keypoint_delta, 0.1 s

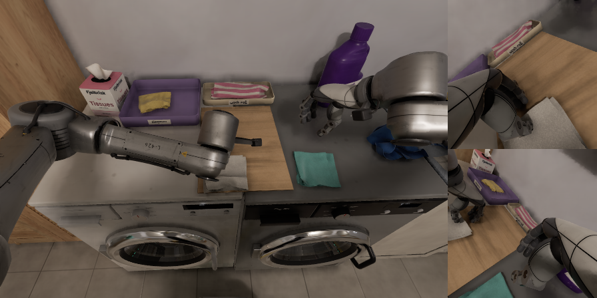R 234 387 420, -5 99 9, -48 -10 87, 36, tips 14 25 134, 25 77 135, 7 77 135, -11 78 131. L 5 525 433, 1 100 -2, 1 -2 -100, 33, tips 15 -26 134, 25 -76 135, 6 -76 135, -11 -77 131. Base. Head 0 49. Camera 549, 0 75 66, 100 0 0

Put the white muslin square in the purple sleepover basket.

R500500500502500496498499504t500500500 L500504500500500496500500505t500500500m500500500r500500500 B500500500
